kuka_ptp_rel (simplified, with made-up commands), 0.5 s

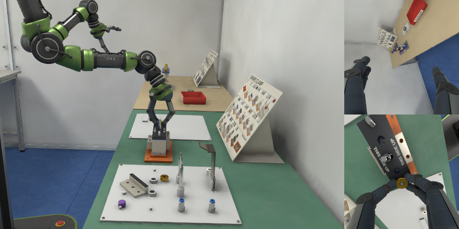R joints -5 10 77 -28 -58 -132, 582 -220 908, -1 1 -100, -83 56 1, 15, tips 0 -18 145, 12 14 146, -12 15 146. L joints 35 -4 130 0 -106 0, 470 490 1169, 71 50 -50, -41 -28 -87, 126, tips 0 75 145, 12 -74 147, -12 -74 147. Torso joints 806. Base. Camera 297 -1366 1282, 27 92 -28, 96 -27 4

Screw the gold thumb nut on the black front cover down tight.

R: PTP_REL {A1 -1.70, A2 10.86, A3 -15.67, A4 -5.06, A5 -28.56, A6 44.71}
R: GRIP(0.4)
L: PTP_REL {A1 -0.04, A2 0.04, A3 -0.06, A4 -0.03, A5 0.00, A6 0.03}
